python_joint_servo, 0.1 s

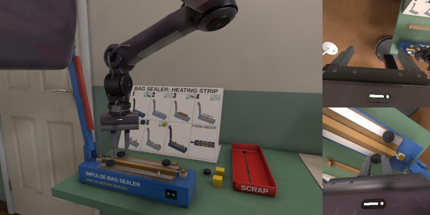R joints 84 16 -111 99 -68 -9 -39, 393 -26 90, 0 0 -100, -51 86 0, 24. L joints 140 43 -132 96 -84 34 131, 494 290 401, 0 0 -100, 0 -100 0, 110. Torso joints 821. Base. Camera -130 -349 341, 92 33 -18, 34 -94 0
right.servo_j([1.464, 0.283, -1.942, 1.724, -1.184, -0.160, -0.679])
right.gripper.move(0.024)
left.servo_j([2.447, 0.754, -2.295, 1.673, -1.463, 0.586, 2.294])
left.gripper.move(0.110)
torso.move(0.821)
base.move(0.000, 0.000, 0.000)

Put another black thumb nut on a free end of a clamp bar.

right.servo_j([1.416, 0.300, -1.890, 1.714, -1.225, -0.195, -0.364])
right.gripper.move(0.019)
